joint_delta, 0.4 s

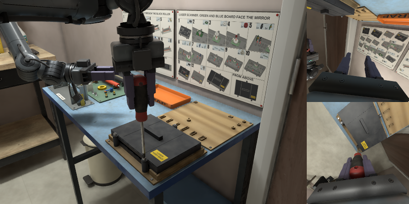R joints -27 21 -28 125 68 -94 79, 218 -239 188, 0 0 -100, 92 -39 0, 32. L joints 7 33 -90 76 52 28 40, 317 54 162, 70 -71 0, 71 70 0, 44. Torso joints 728. Base. Camera -34 -605 385, 56 72 -41, 78 -63 -3

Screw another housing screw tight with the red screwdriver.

R471478542517382502224469 B500500500
